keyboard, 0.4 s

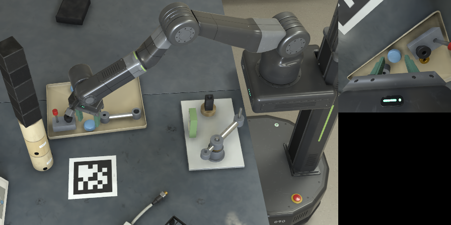R -261 1554 1173, 0 100 0, -93 0 38, 56. Base. Camera 2353, 1 79 61, 100 -1 0

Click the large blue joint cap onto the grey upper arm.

> f18
